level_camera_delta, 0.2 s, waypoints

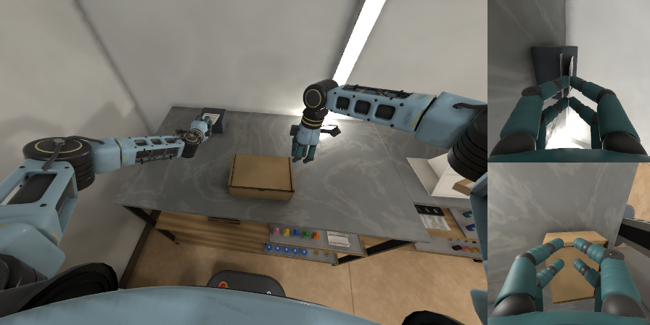R 195 467 378, -1 99 -12, -9 -12 -99, 13, tips 18 -15 131, 19 15 131, -19 15 131, -19 -15 131. L -169 511 608, 10 34 93, 4 -94 34, 0, tips 19 6 130, 19 -4 130, -19 -5 129, -19 5 130. Base. Head 7 53. Camera 614, 0 80 60, 100 0 0

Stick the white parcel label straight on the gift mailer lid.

R500500500500500500501t500500500i500500500m500500500r500500500 L500499499500500500500t500480488i500529479m500527481r500470479 B500500500 E501500
